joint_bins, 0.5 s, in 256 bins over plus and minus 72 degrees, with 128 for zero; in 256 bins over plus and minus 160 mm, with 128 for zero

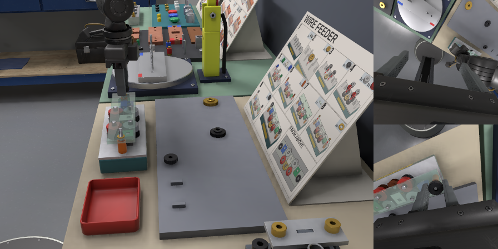R joints 79 24 -104 117 -78 -17 -153, 405 -157 101, 0 1 -100, 42 91 1, 29. L joints 141 -4 -120 97 -49 46 -165, 457 -10 447, 0 0 -100, 0 -100 0, 110. Torso joints 876. Camera 196 -1110 504, 33 82 -47, 93 -38 -2

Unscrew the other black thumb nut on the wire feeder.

128 128 128 128 128 128 128 103 128 128 128 128 128 128 128 255 128
